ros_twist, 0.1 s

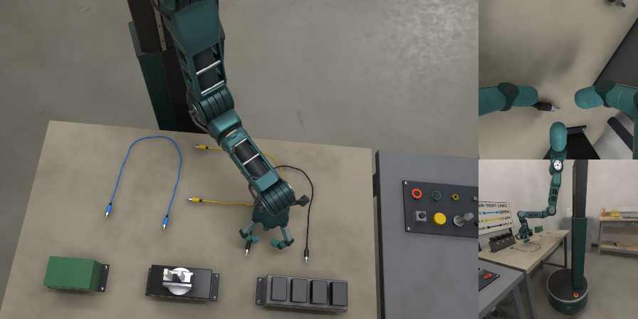R 440 83 865, 43 -20 -88, 79 -40 47, 41, tips 0 -31 138, 24 14 137, -24 14 137. Base. Camera 617 -91 2020, -33 14 -93, 29 96 4

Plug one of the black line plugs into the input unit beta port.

twist: {linear: {x: -0.010, y: -0.103, z: -0.012}, angular: {x: -0.10, y: -0.07, z: -0.10}}
gripper: {position: 0.035}
thumb: {thumb_x: 0.000, thumb_y: -0.023, thumb_z: 0.015}
index: {index_x: -0.023, index_y: -0.013, index_z: -0.012}
middle: {middle_x: 0.023, middle_y: -0.013, middle_z: -0.012}
cmd_vel: {linear: {x: 0.000, y: 0.000}, angular: {z: 0.00}}
